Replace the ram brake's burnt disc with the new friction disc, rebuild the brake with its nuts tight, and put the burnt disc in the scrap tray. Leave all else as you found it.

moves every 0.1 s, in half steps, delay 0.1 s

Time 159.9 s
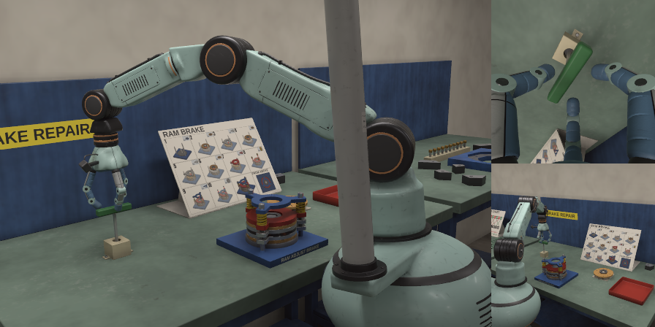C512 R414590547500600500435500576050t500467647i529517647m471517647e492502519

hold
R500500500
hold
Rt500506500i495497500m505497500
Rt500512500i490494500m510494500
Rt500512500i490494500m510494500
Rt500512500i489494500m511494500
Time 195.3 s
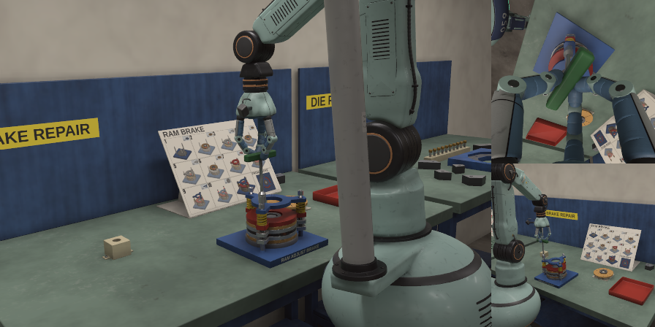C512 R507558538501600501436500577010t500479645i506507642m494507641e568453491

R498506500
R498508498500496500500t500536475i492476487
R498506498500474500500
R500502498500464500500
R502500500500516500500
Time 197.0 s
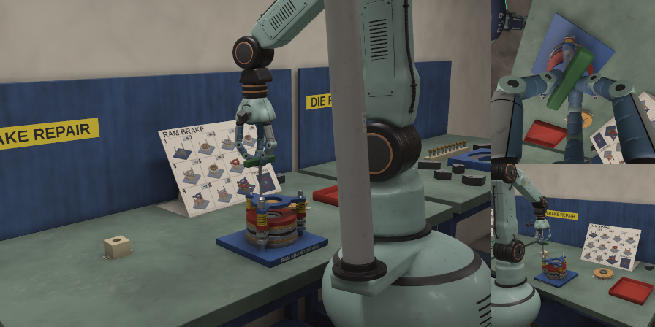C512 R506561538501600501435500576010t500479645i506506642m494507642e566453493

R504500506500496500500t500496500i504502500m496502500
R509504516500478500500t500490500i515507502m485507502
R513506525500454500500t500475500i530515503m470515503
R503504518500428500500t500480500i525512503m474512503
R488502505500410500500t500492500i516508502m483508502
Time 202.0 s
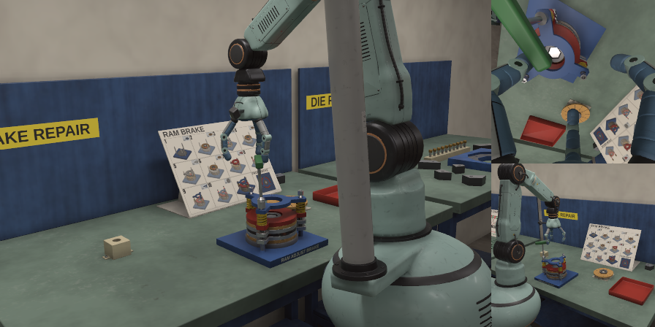C512 R501562557500600499443500582098t500442647i549528647m451528647e555455503

R468500462500528500500t500501499
R493500446500528502500
R519500441500526502500
R544500450500528500500
R564500465500528500500
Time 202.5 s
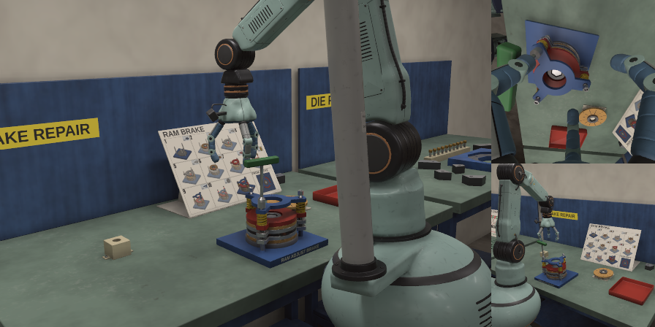C512 R496562547500600500466500594097t500444646i549528647m451528647e556455500

R574500490498528500500
R577500514498526500500
R564500539500526498500t500499501
R545500556500528498500
R517500563500528498500
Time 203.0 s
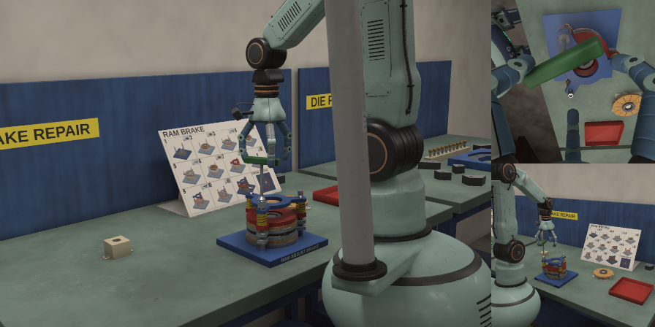C512 R514562546499600500492500600098t500443646i549528647m451528647e566453492

R493500562500528498500
R470500546502528498500
R455500526502528500500
R452500496502526500500t500501500
R456500470500526500500
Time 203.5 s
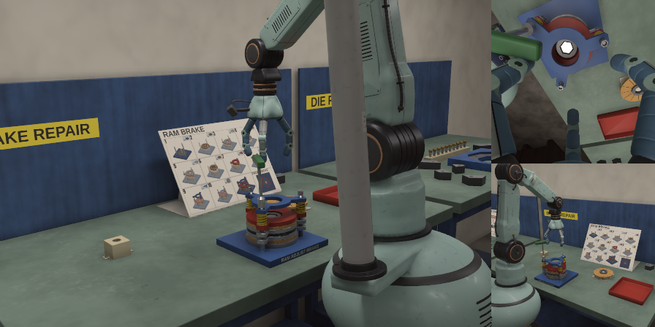C512 R512562560500600500519500598098t500442647i549528647m451528647e558454500

R471500447500528500500
R495500434500528500500
R523500433500528502500t500500499
R545500440500528502500
R564500457500528500500
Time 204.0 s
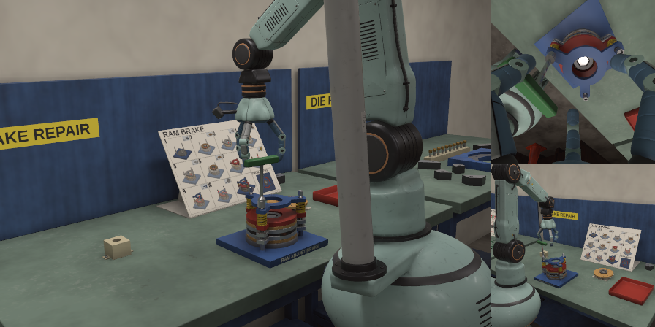C512 R507562546500600500544500590097t500444647i549528647m451528647e562454495

R575500480498528500500t500499500
R572500506498528500500
R562500529500528498500
R536500546500526498500
R513500555500526498500
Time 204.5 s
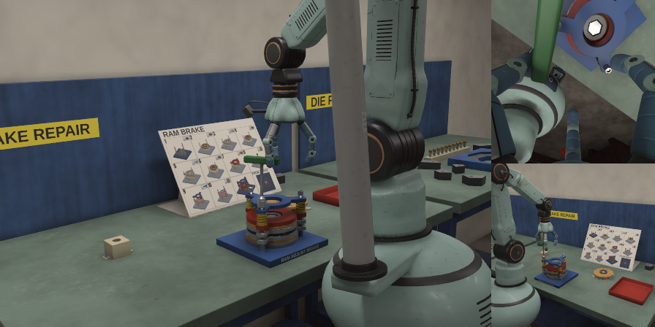C512 R525562543499600500566501575098t500442646i549528647m451528647e571453484

R487502551500528498500t500501500
R466502536500528498500
R451500513502528500500
R443498487502528500500
R452498458500528500500
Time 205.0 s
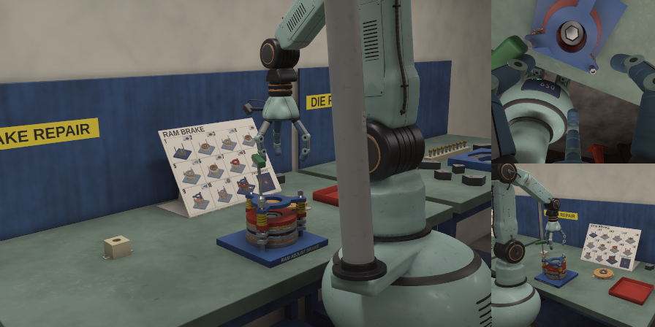C512 R521562553500600500584500555097t500443646i549528647m451528647e564453493

R467500440500526500500
R492500428500528502500
R516500425500528502500
R541500434498528500500t500499501
R554500451498526500500
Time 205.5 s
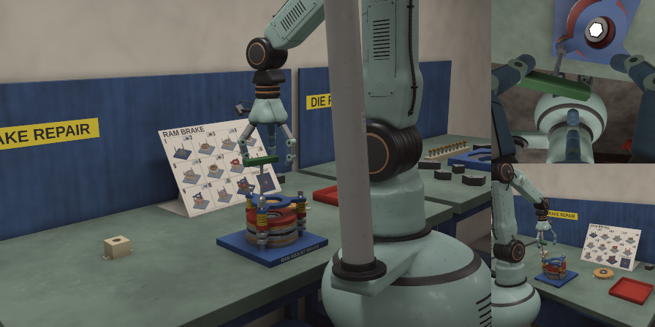C512 R514562537500600501595500531097t500443646i549528647m451528647e571453488

R521500485498518500500
R473498515
R445498531
R445498531
R467498520t500501499
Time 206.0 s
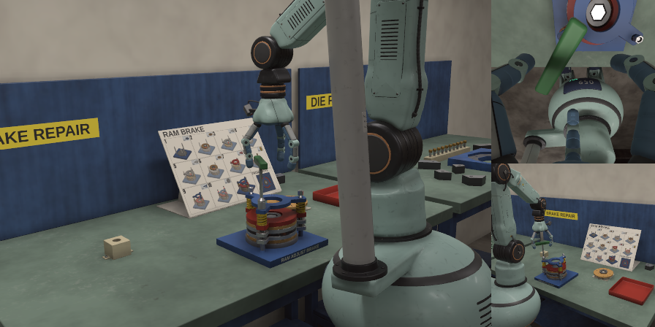C512 R515561535500600500598500518098t500442647i549528647m451528647e572453487

hold
R500500500
hold
Rt500503500i497499500m503499500
Rt500512500i490494500m510494500
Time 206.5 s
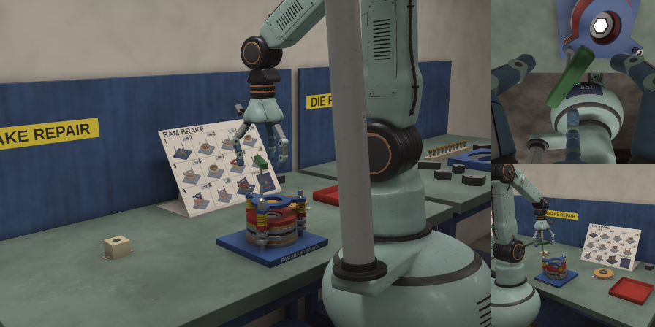C512 R511561537500600500598500518097t500443646i549528647m451528647e568453490

Ri490494500m510494500
Rt500509500i490494500m510494500
Rt500511500i490494500m510494500
Rt500511500i489494500m511494500
Rt500512500i489494500m511494500
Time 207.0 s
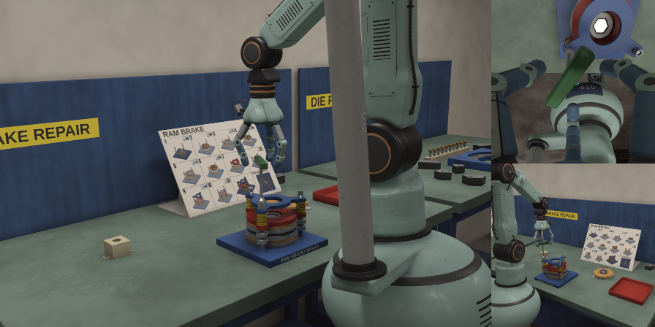C512 R511561537500600500598500518068t500458647i536521647m463521647e569453490

Rt500512500i489494500m511494500
Rt500512500i489494500m511494500
Rt500512500i489493500m511493500
Rt500512500i489494500m511493500
Rt500506498i491495496m509495496
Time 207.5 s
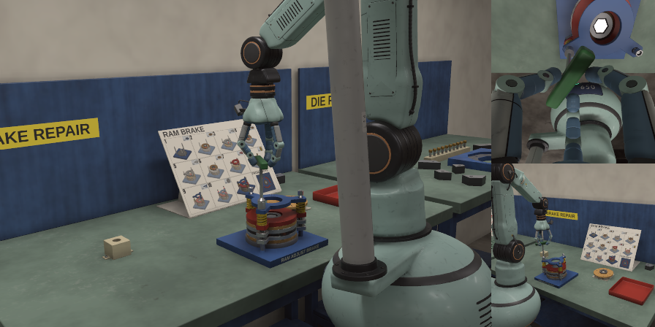C512 R511561537500600500598500518031t500477647i520512647m480512647e569453490

Rt500517491i478487486m522487486
Rt500528482i469479473m531480473
R500498500t500532479i473479475m527480475
R500482500500498500500t500533477i479480479m521480479
R498462502500494500500i480479479m520479479
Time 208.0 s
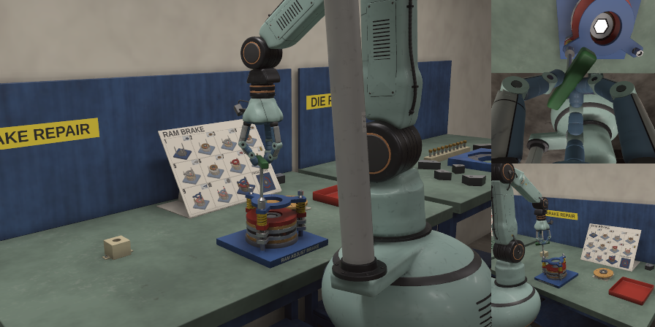C512 R510561537500600500598500518010t500481646i505508642m494508642e569453490

R472460505500470500500t500532478i480478479
R434472509500442500500t500531479i481477479m519478479
R403492513500428500500i481477480m519477480
R385508516500428500500
R377516516500430500500t500532478i483477480m518477480
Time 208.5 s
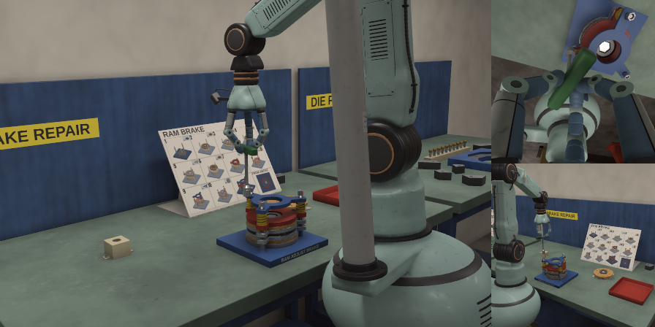C512 R498554539500600500585500552010t500481646i505508642m494508642e563454495

R379520514500434502500
R379524514500434502500i484477481m517477481
R379526514500436502500
R376528512500436502500t500533477i485476482m516477482
R378530512500438502500m515477483
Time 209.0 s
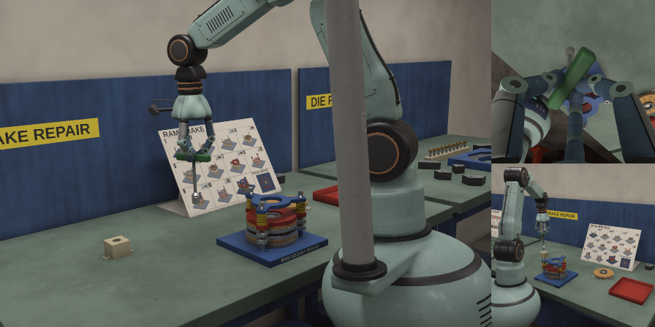C512 R465560544501600500537500593010t500480646i505508642m494508641e536462508

R378534512500436504500
R382536512500436504500i486476483m514476483
R384538512500434502500i487476484m513476484
R390538512500434502500
R408536509500440502500t500534476i488476484m512476484
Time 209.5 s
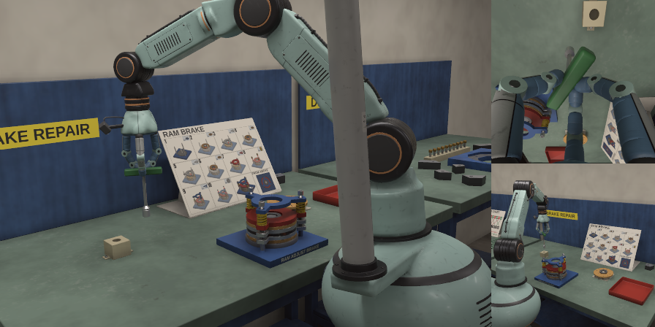C512 R432569547501600500477500597010t500480646i505507642m494507641e509480516

R432534505500448502500
R458528504500460502500i489475485m511476485
R476520503500470504500
R490510501500484502500i491475486m510475486
hold
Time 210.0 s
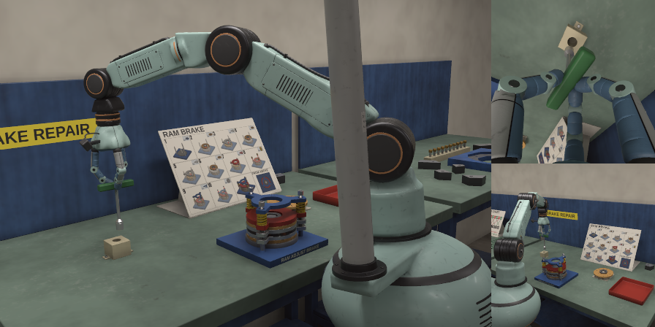C512 R415577549500600500437500578010t500479645i505507642m494507642e495497519

Rt500535475m509475486
hold
R500500500
R496510496
R492520490502498500500
R492522490
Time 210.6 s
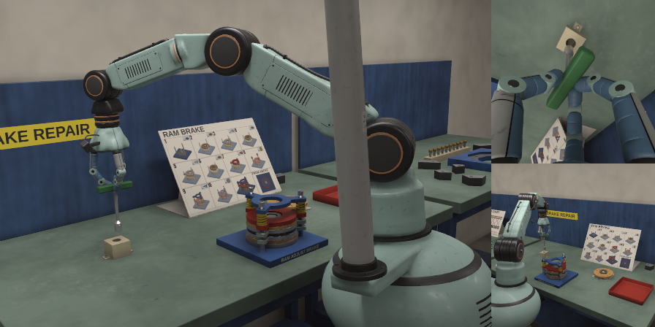C512 R415579549500600500435500576010t500479645i506506642m494506642e495498519

R496516492
R498508496
R500502500t500536474i491476486
hold
hold
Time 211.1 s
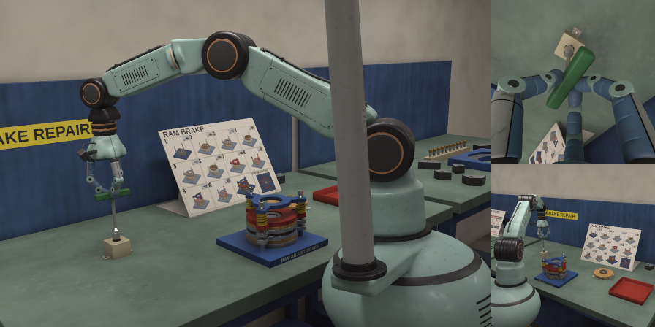C512 R413582547500600501434499576010t500479645i506506642m494506642e493500518

R498502502
R498504502
R500506502
R500508500
R500508500i492476487m508476487
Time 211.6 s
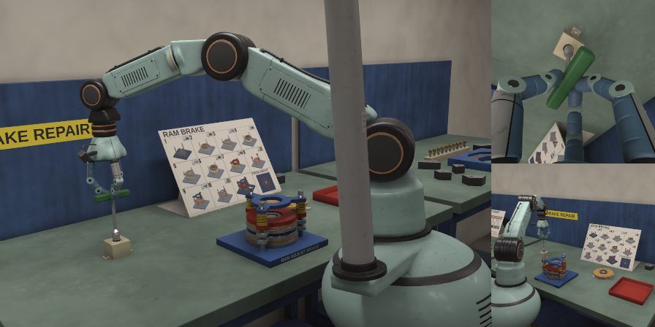C512 R413584547500600501435499576010t500479645i506506642m494506642e493500518

R500508500
R500508500
R500506500
R500504500
hold
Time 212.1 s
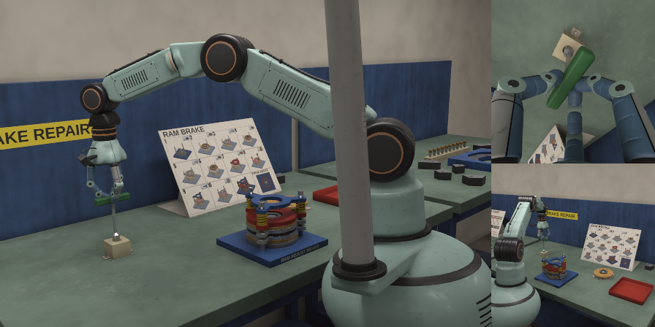C512 R413586547500600501435499576010t500479645i506506642m494506642e493501518

hold
hold
R502512500
R502526498502500500500
R500530498
R500524498
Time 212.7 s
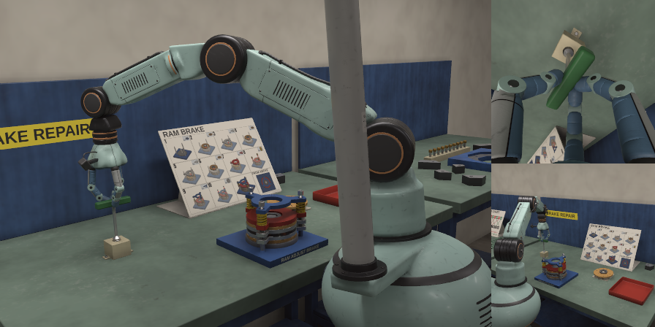C512 R413589547500600501435499576010t500479645i506506642m494506642e492502518

R500514500
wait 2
Rt500529481i491483490m508483490
Rt500511495i497495497m503495497
Rt500499500i501500500m499500500
Rt500497500i503501500m497501500
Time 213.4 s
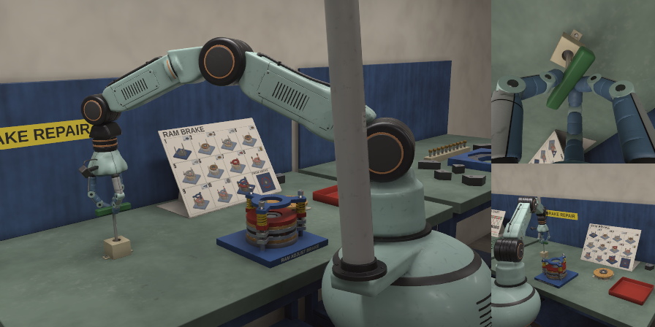C512 R413592547500600502434499576011t500478645i506507642m494507642e492503518

Rt500496500i504502500m496502500
Rt500493500i514506502m486506502
Rt500492501i515506504m485506504
Rt500497501
R500498500t500502500i506502502
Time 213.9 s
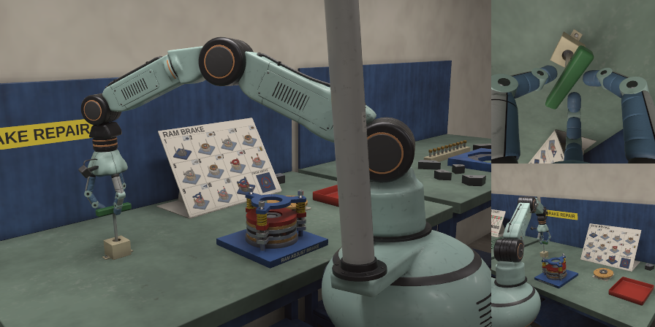C512 R413592547500600502434499576036t500469646i520513645m480513645e492503518

R500482500t500503500m497501501
R506464502500504500500t500502500i502500501
R535458510500512500500
R569462519500518500500
R593470525500520500500
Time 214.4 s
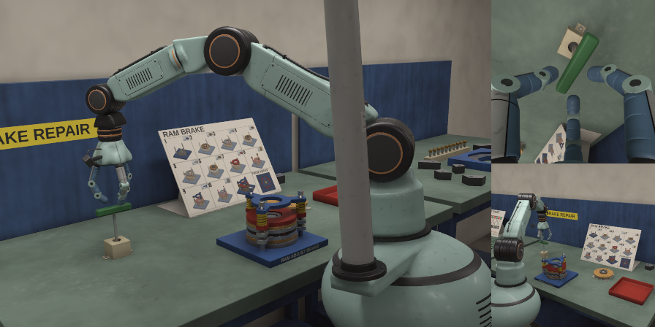C512 R418585549500600502439499579040t500472646i524514647m476514646e495498518

R608478531500520500500
R614484532498520500500
R614486532498518500500
R612490534500518498500
R612492532500518498500
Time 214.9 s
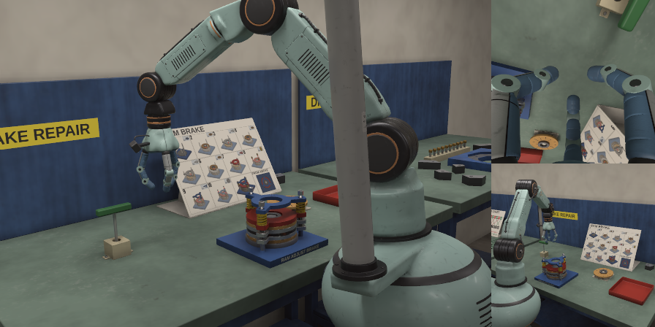C512 R448580557499600501455498589040t500472646i524514647m476514646e515477519

R614494532500518498500
R614494532500518498500
R614498534498518498500
R612502532498518498500
R608506531500520498500
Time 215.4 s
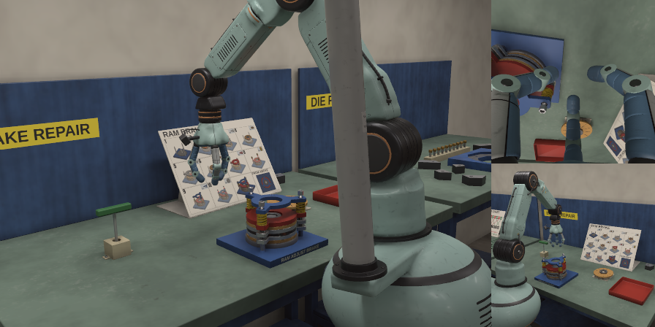C512 R480579565499600500471499596040t500472646i524514647m476514646e533466519

R602510531500520498500
R581522524500518498500
R553532515500516498500
R522534509
R506530504
